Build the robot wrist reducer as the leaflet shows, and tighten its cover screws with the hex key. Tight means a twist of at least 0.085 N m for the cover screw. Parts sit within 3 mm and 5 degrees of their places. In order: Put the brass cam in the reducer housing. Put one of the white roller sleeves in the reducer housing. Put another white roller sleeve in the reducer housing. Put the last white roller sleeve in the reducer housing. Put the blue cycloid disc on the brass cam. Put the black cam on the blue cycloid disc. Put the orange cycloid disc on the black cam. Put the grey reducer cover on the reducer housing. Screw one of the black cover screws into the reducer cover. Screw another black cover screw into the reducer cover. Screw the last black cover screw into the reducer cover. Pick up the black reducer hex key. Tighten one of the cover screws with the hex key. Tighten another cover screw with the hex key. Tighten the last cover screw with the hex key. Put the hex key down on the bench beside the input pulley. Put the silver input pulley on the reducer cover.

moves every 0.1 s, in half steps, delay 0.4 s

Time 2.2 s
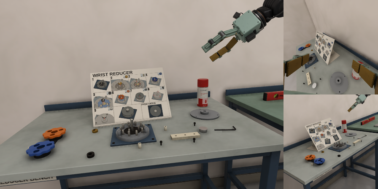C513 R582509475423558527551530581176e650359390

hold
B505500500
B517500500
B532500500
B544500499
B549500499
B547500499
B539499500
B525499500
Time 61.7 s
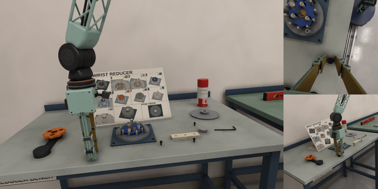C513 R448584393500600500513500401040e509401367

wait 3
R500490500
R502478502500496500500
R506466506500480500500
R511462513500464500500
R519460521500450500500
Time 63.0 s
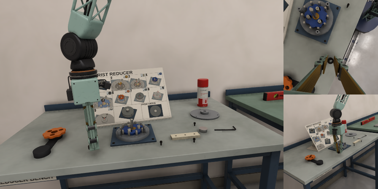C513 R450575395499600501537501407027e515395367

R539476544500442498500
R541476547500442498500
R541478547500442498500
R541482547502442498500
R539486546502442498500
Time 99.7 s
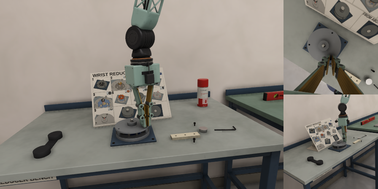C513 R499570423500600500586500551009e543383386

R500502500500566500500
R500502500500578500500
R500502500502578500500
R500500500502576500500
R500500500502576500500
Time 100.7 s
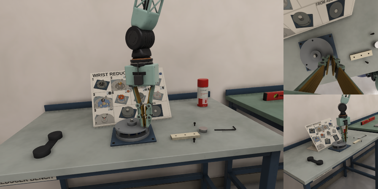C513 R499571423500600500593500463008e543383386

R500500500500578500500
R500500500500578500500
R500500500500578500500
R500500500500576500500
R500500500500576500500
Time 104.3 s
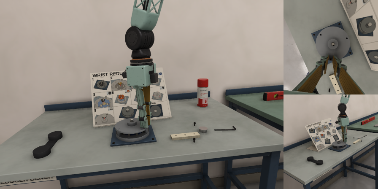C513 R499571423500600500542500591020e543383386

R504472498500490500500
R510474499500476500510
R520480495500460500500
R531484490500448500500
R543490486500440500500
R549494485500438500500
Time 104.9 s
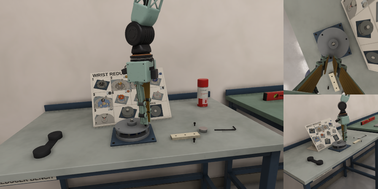C513 R499566422500600500536500593020e545381385

R553500485500438498500
R557502483498436498500
R557506483498436498500
R557508483500438498500
R555508483500438498500
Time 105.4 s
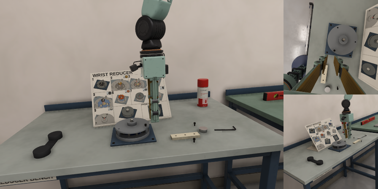C513 R510563419499600501485499599030e552375382

R555510483500438498500
R555512483498438498500
R553514485500438498500
R551516487500438498500
R547518485500438496500
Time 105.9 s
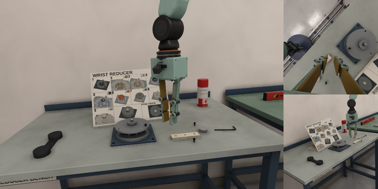C513 R525565415499600500431499572030e558372382

R541516488500444496500
R533514490500450498500
R529512492498460498500
R520510493498470498500
R516508493500480498500
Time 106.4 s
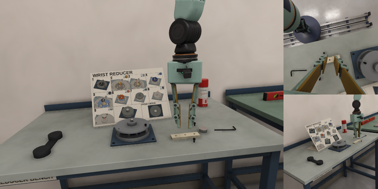C513 R539569411499600500402499522030e562372385

R512506497500488498500
R506502500
R502500500
hold
hold
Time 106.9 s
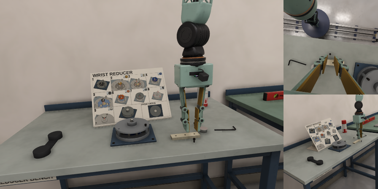C513 R545572409500600500400500491030e563373388

hold
hold
hold
R500504498500494500491
R500508494500486500500
R503518488500476500500
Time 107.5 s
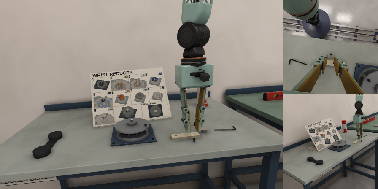C513 R546572409500600500400500490030e563373389

R503526484500470500500
R503530488500472500500
R502528494500480500500
R500522498500490502500
R500518500
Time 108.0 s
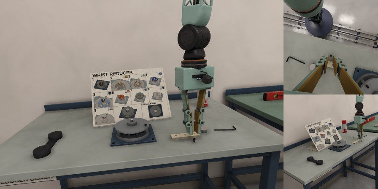C513 R546575407500600500403500477021e562374390

R500508500500500500500
hold
hold
hold
R500500500500500500479
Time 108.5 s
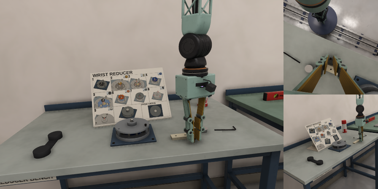C513 R546582406500600500406500465021e556380395

hold
hold
hold
hold
hold
hold
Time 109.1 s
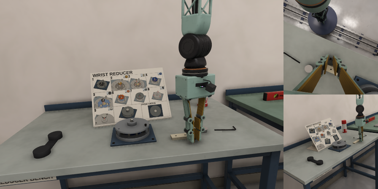C513 R546581406500600500406500465016e556380395

hold
R500488500500498500500
R498476502500494500500
R494468504500478500500
R485470509500458500500
R475470515500442500500
R467468520500432500500
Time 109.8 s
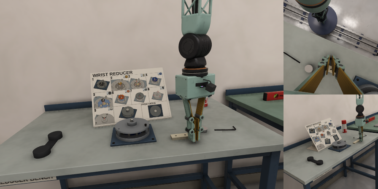C513 R546581406500600500406500465008e557379394

R460472526500428500500
R456476527500428500500
R450478529500430500500
R448480531500430500500
R446482533500430502500
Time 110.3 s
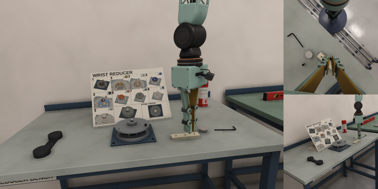C513 R541572409500600500430500429008e561373387

R446484533500430502500
R444486533502430502500
R444488535502430504500
R444490535502430504500
R444490535500430502500
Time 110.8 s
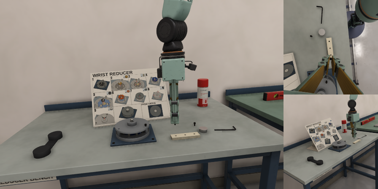C513 R528566417501600499490499401008e559373385

R442492535500432502500
R442492535502430502500
R444494535502430504500
R444498533502430502500
R446500535502430502500
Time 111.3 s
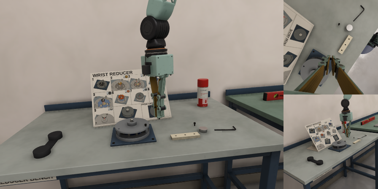C513 R513562426501600499554499416008e554376386

R446500533502430502500
R450502531500428504500
R454504529500428504500
R461508524502434502500
R467512518502442502500
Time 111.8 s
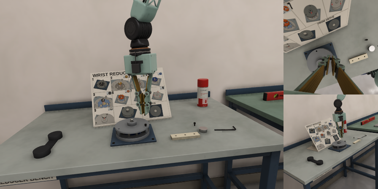C513 R497561436501600500595499468008e548381389

R477514513502452502500
R487516509502464502500
R494518504502480502500
R498516502500492502500
R500510500
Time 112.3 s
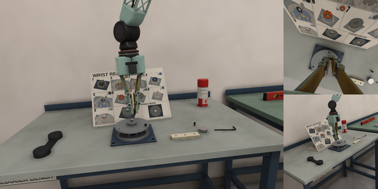C513 R485562443501600500595499531008e541388393

hold
hold
hold
R500502500
hold
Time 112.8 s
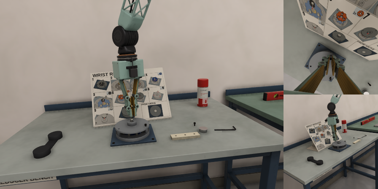C513 R483567444500600500588500548008e539390395

hold
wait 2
R498500504
R498502508
R496502508
R496502508
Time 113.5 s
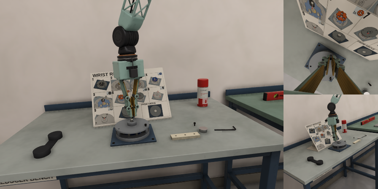C513 R483567444500600500588500548008e539390395

R496502508
R496504508
R498504506
R500504502
R500506500
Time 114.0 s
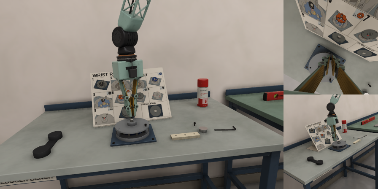C513 R483567446500600500588500548008e538391396

R500508500
R500508500
R500508500
R500508500
R500506498
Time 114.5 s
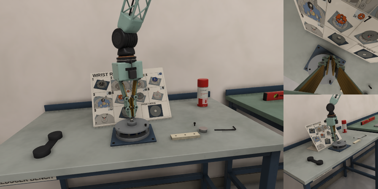C513 R482569447500600500588500548008e538393397

R500504500
hold
hold
R500502500502534500500
R500502500502566500500
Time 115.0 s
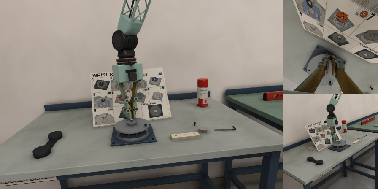C513 R482570446500600500588500548008e537394397

R500502500500578500500
R500502500498578500500
R500502500500578500500
R500502500500578500500
R500502500500578500500
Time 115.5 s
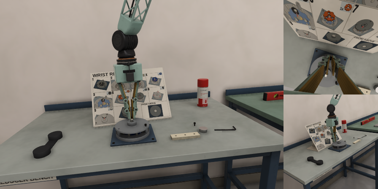C513 R482570446500600501598500517008e537393397

R500502500500578502500
R500502500500578500500
R500502500500578500500
R500502500498578500500
R500502500500578502500
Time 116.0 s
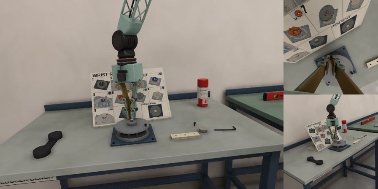C513 R482570446500600500584500446008e537394397

R498502502500578500500
R498502502500578500500
R498502502500578500500
R498502502500578502500
R498502502500578500500
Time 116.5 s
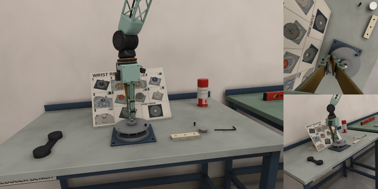C513 R482571446499600500525500403008e537393397

R500502502500578500500
R500502502500578502500
R500502502500578502500
R498502502500578500500
R500502502500578498500
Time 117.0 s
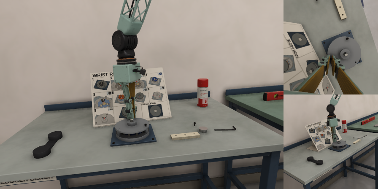C513 R482571446501600500452500412008e537394397

R500502502500578500500
R500502502502578502500
R500502504502578500500
R500500504500578500500
R500502504498578500500
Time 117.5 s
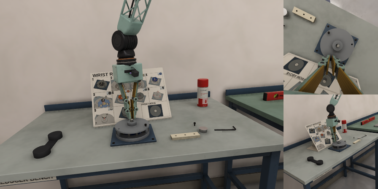C513 R482571446500600500405500468008e537394397

R500502502500578500500
R500502502502578500500
R502500502502578500500
R502500502500578500500
R502502502500578500500
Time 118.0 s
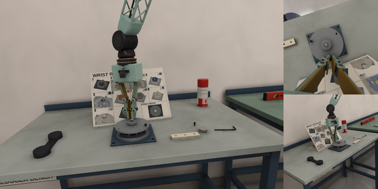C513 R482571446500600499409500541008e537394398

R502502502500578500500
R502500502500576500500
R502500502500578500500
R502502502500578500500
R502502502500578500500
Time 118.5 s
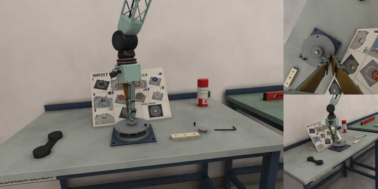C513 R482571446500600500461500592008e537394397

R502500502500572498512
R502500502500544498500
hold
hold
R500500498500500500500
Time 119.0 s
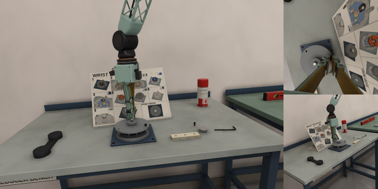C513 R482571446499600500534500594008e537394397

hold
hold
hold
R500490500
R500478500500498500500
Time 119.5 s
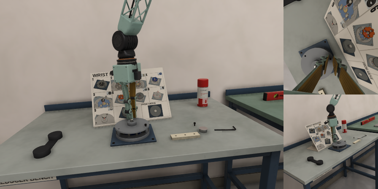C513 R482571446500600500546500589021e537394397

R506468500500488500500
R516468501500474500509
R534474500500460500500
R548480499500450500500
R562486500500444500500
R570492500500442500500
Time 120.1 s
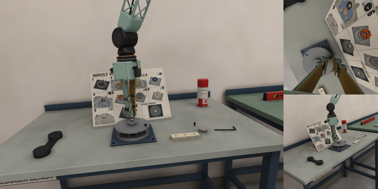C513 R483567446500600500542500591021e539391396

R574498500500442498500
R578500499498442496500
R578502499498444496500
R580504501500444498500
R578508499500444498500
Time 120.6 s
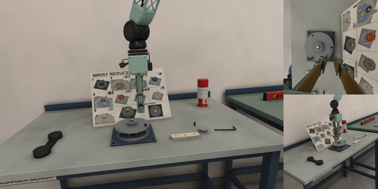C513 R496562446499600501496499600030e549384394

R578510499500446498500
R576510500500446496500
R576512500500444496500
R574516498500444496500
R574516498500444496500
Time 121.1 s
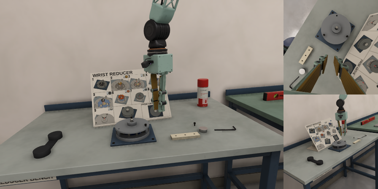C513 R518563446498600501445499583030e560379397

R570516498500444496500
R566518500500446496500
R556520501500450498500
R548518499500454498500
R538516498500462496500
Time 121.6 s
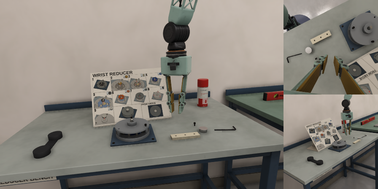C513 R539566446499600501410498544030e570377401

R532512500500472496500
R524508501500482498500
R516506499500492498500
R508502498500498498500
hold
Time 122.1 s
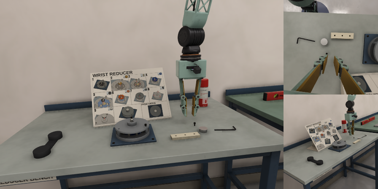C513 R553571446499600500400499499030e576378406

R502500500
hold
hold
hold
hold
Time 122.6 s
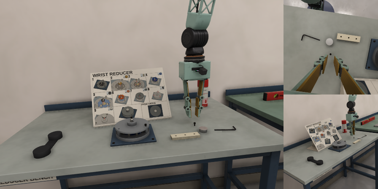C513 R557572446499600500400499491030e578378407

R502508494500500500491
R503518486
R503532484
R503538488
R502534494
R500522498
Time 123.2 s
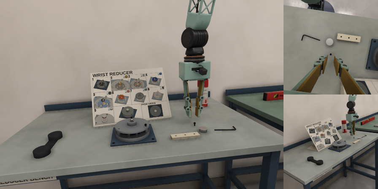C513 R557573446500600500400500491027e577379408

hold
R500502500
hold
R500500500500500500480
hold
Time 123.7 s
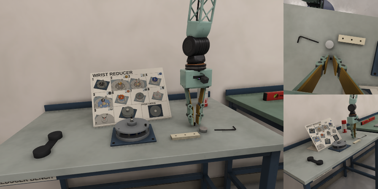C513 R558581443500600500400500491021e574384413

hold
hold
hold
hold
hold
